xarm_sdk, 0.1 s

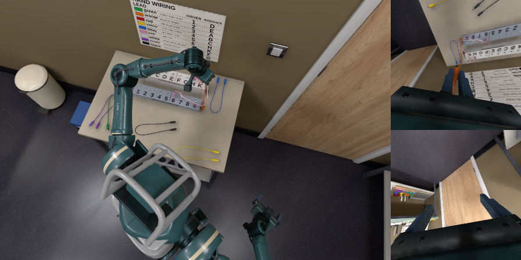R 410 -329 98, 71 0 -71, 0 100 0, 110. L 498 250 427, 32 4 -95, -11 99 0, 12. Base. Camera 63 -134 1344, 26 24 -93, 74 -68 3
right.set_servo_cartesian([410.0, -329.2, 98.5, -180.0, 45.0, -179.8])
right.set_gripper_position(850)
left.set_servo_cartesian([497.8, 249.7, 426.7, 180.0, 18.5, -173.5])
left.set_gripper_position(97)
base.move(0.0, 0.0, 0.0)

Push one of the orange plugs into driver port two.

right.set_servo_cartesian([409.9, -329.2, 98.5, -180.0, 45.0, -179.8])
left.set_servo_cartesian([498.6, 249.0, 445.5, 179.9, 21.0, -173.5])
left.set_gripper_position(1)
base.move(-0.1, 0.2, 0.0)
